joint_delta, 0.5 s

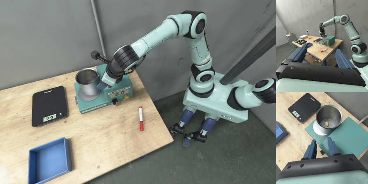R joints 63 7 34 80 131 -62 60, 294 -615 189, 3 -56 -83, -98 -16 7, 38. L joints -16 -3 -23 98 64 94 53, 299 107 366, -2 -100 -7, -93 4 -37, 94. Torso joints 307. Camera 578 -342 663, -53 -18 -83, -38 93 4

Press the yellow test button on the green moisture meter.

R403538567641371377796500 L500500500501500499499500
